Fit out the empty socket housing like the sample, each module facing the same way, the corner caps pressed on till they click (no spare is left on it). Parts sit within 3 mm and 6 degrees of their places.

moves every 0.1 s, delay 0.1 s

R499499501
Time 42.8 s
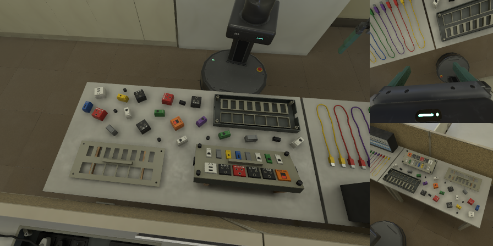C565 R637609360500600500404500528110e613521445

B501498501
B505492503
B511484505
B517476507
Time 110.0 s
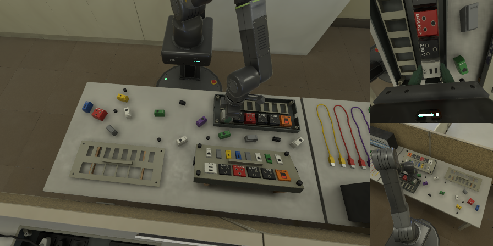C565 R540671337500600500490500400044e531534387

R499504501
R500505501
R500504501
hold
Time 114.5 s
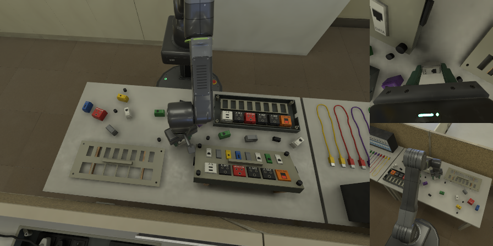C565 R492674309500600500412500453045e504544368

hold
R500495500
R500488500
R500475501
R500462501
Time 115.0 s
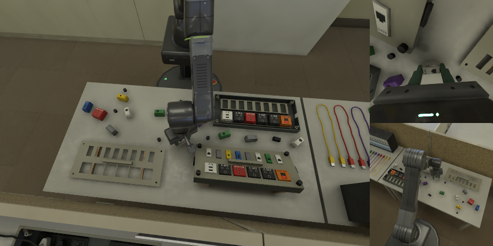C565 R492671309500600500412500453044e504543369

R503458502
R509466504501498500500
R521478507501494500500
R536490512500491500500
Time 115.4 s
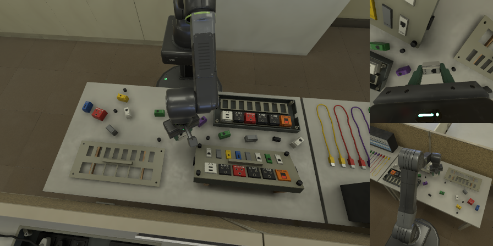C565 R494656310500600500412500452044e504535378

R549497517500488500500
R558499520500485499500
R563499522500484499500
R564499522500484499500
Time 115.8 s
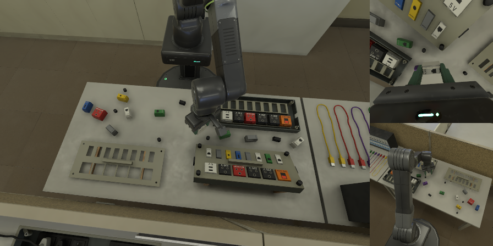C565 R513654316500600500422500437044e514531384

R565499522500484499500
R565499522500484499500
R564499522500484500500
R564499522500484500500
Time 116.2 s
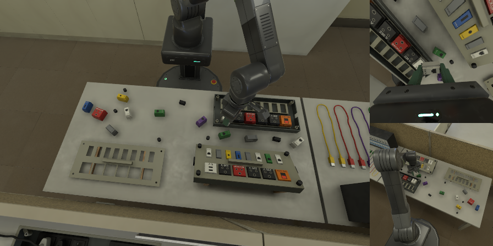C565 R542653326500600500439500420044e527530390

R564499522500484499500
R564499522500484499500
R564499522500483499500
R564499522500483499500
